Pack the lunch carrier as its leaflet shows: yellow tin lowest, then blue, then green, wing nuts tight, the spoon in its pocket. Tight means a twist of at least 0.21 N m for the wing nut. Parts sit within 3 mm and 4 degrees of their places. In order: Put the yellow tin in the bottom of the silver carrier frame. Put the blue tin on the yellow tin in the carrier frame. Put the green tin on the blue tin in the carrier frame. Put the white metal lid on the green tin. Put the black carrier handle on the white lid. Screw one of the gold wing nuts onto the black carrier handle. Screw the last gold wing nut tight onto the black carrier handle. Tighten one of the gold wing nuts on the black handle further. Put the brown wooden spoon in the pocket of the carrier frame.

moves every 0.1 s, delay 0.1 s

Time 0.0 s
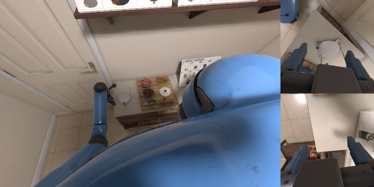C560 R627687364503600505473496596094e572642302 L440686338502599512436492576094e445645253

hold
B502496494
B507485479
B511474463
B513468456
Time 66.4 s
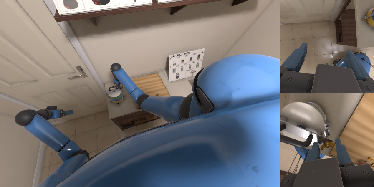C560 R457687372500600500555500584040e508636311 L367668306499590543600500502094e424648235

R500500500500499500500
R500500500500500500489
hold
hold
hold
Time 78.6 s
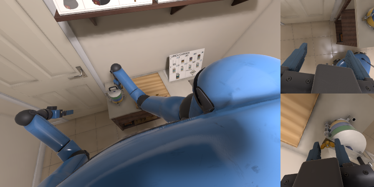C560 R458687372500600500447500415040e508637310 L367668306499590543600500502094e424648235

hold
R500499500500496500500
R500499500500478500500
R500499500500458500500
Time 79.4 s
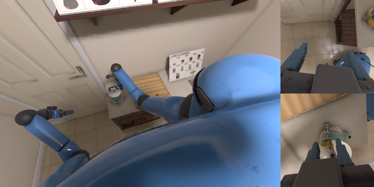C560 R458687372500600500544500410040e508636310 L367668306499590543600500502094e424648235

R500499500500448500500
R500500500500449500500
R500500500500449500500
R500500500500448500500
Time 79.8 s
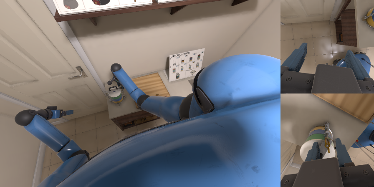C560 R458687372500600500591500458040e508636310 L367668306499590543600500502094e424648235

R500499500500448500500
R499499500500448500500
R499500500500448500500
R500500499500448500500
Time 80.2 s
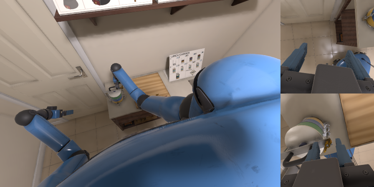C560 R457687372500600500594500535040e508636311 L367668306499590543600500502094e424648235

R500500499500449500500
R500500500500452500488
R500499500500470500500
hold
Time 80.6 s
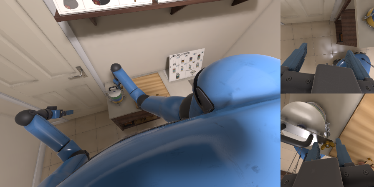C560 R457687372500600500554500584040e508636311 L367668306499590543600500502094e424648235

hold
hold
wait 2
R501500500500522500500
R501500500500544500500
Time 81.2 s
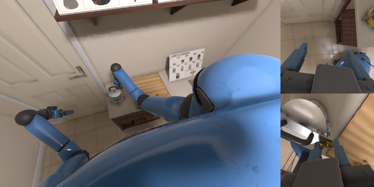C560 R457687372500600500557500582032e508636311 L367668306499590543600500502094e424648235

R501500500500551500500
R501500500500551500500
R501500500500552500500
R501500500500552500500
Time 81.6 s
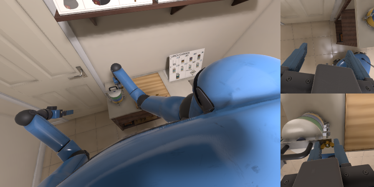C560 R458687372500600500598500519032e508636310 L367668306499590543600500502094e424648235

R500500500500551500500
R500500499500551500500
R500500499500552500500
R500500499499552500500
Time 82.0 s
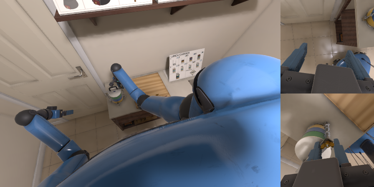C560 R458687372500600500583500445032e508636310 L367668306499590543600500502094e424648235

R500500499499552500500
R500500500500551500500
R500500500500552500500
R500500500500552500500
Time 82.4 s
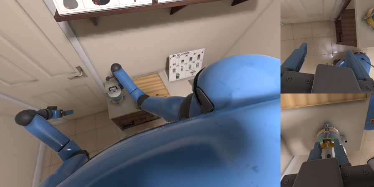C560 R458687372500600500520500402032e508636310 L367668306499590543600500502094e424648235

R500500500500552500500
R500500500500548500514
R500500500500530500508
hold
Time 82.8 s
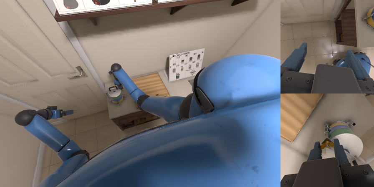C560 R458687372500600500450500413035e508637310 L367668306499590543600500502094e424648235

hold
hold
hold
R500500499500496500500
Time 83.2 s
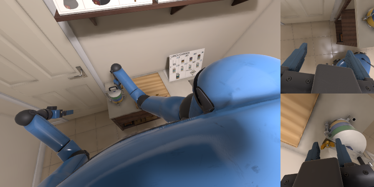C560 R458687372500600500447500415040e508637310 L367668306499590543600500502094e424648235

R500500500500478500500
R500500500500459500500
R500499500500450500500
R500499500500448500500
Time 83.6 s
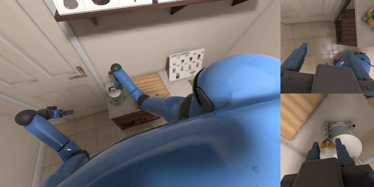C560 R458687372500600500486500401040e508637310 L367668306499590543600500502094e424648235

R500500500500448500500
R500500500500448500500
R500500500500448500500
R500499500500448500500
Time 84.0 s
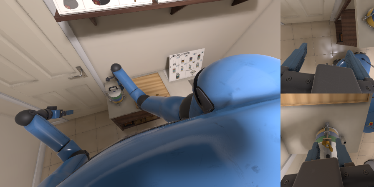C560 R458687372500600500561500421040e508636310 L367668306499590543600500502094e424648235

R500499500500449500500
R500500500500449500500
R500500500500448500500
R500500500500448500500
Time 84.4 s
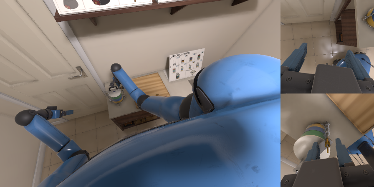C560 R458687372500600500599500487040e508636310 L367668306499590543600500502094e424648235

R500499500500448500500
R500499500500448500500
R500500500500448500500
R500500500500452500500
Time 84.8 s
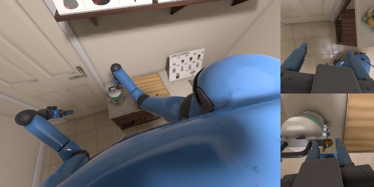C560 R458687372500600500579500561040e508636311 L367668306499590543600500502094e424648235

R500500500500470500500
R500499499500489500500
hold
R500500500500500500488
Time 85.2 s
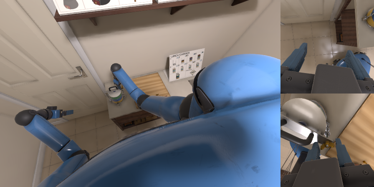C560 R457687372500600500551500586040e508636310 L367668306499590543600500502094e424648235

hold
hold
hold
hold
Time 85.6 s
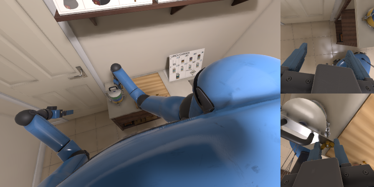C560 R457687372500600500551500586032e508636311 L367668306499590543600500502094e424648235

hold
R500499500500504500500
R501499500500522500500
R501500500500542500500
R501500500500550500500
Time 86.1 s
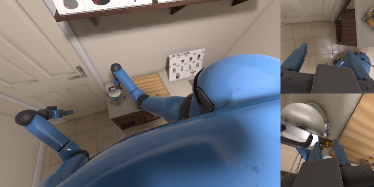C560 R458687372500600500576500565032e508636310 L367668306499590543600500502094e424648235

R501499500500552500500
R501499500500552500500
R501500500500552500500
R500500499500552500500
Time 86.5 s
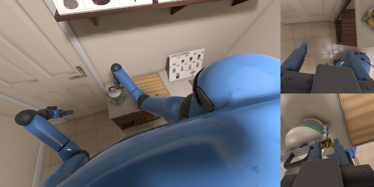C560 R458687372500600500600500492032e508636310 L367668306499590543600500502094e424648235

R500500499500552500500
R500500499500552500500
R500499499499552500500
R500500499499552500500
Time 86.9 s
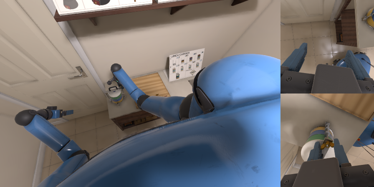C560 R458687372500600500564500423032e508637310 L367668306499590543600500502094e424648235

R500500499500552500500
R500499500500552500500
R500499500500552500500
R500499500500552500500
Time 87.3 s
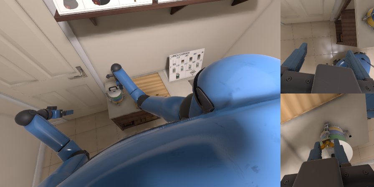C560 R458687372500600500491500400032e508637310 L367668306499590543600500502094e424648235

R500499500500548500514
R500499500500530500508
R500499500500511500500
hold
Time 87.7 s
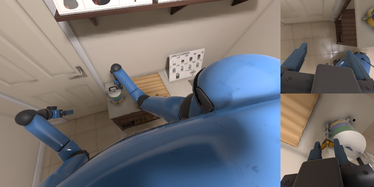C560 R458687372500600500447500415032e508637310 L367668306499590543600500502094e424648235

hold
hold
R500500500500496500500
R500500500500478500500
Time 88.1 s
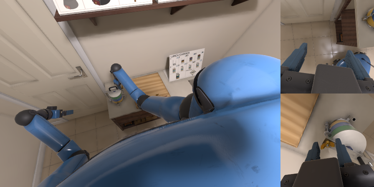C560 R458687372500600500449500414040e508637310 L367668306499590543600500502094e424648235

R500500500500459500500
R500500500500450500500
R500500500500449500500
R501500500500448500500
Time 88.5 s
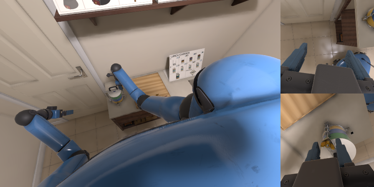C560 R458687372500600500515500401040e508636310 L367668306499590543600500502094e424648235

R501500500500448500500
R500499500500449500500
R500499500500449500500
R500500500500448500500
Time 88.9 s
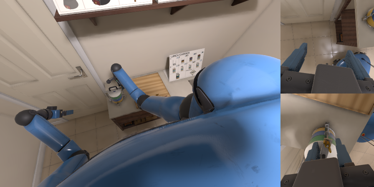C560 R458687372500600500581500441040e508636310 L367668306499590543600500502094e424648235

R500500500500448500500
R499500500500448500500
R499499500500448500500
R500499499500448500500
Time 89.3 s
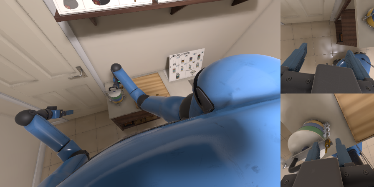C560 R458687372500600500599500516040e508636311 L367668306499590543600500502094e424648235

R500500499500449500500
R500500500500449500500
R500499500500452500488
R500499500500470500500
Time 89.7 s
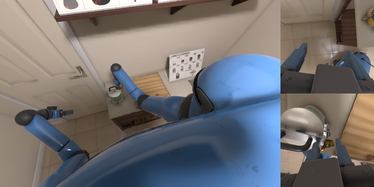C560 R457687372500600500561500579040e508636311 L367668306499590543600500502094e424648235

hold
hold
hold
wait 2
R501500500500521500500
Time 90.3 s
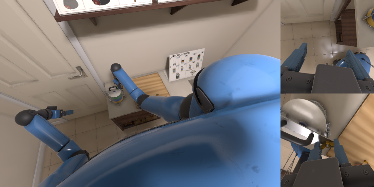C560 R457687372500600499554501584032e508636311 L367668306499590543600500502094e424648235

R501500500500543500500
R501500500500551500500
R501500500500552500500
R501500500500552500500
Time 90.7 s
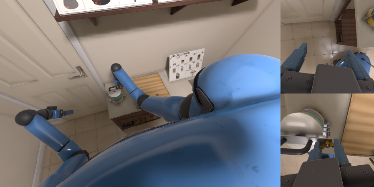C560 R458687372500600500592500539032e508636311 L367668306499590543600500502094e424648235

R501500500500552500500
R500500499500552500500
R500500499500552500500
R500500499500551500500
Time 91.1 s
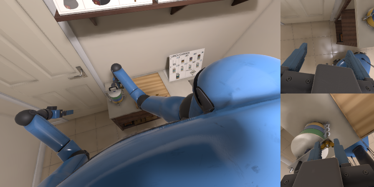C560 R458687372500600500592500462032e508637310 L367668306499590543600500502094e424648235

R500500499499551500500
R500500499499552500500
R500500499500552500500
R500500500500552500500
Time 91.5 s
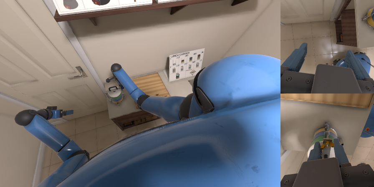C560 R458687372500600500538500408032e508637310 L367668306499590543600500502094e424648235

R500500500500552500500
R500500500500551500500
R500500500499548500514
R500500500499530500508
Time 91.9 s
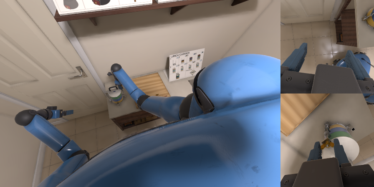C560 R458687372500600500455500411032e508637310 L367668306499590543600500502094e424648235

R500500500500511500500
hold
hold
hold
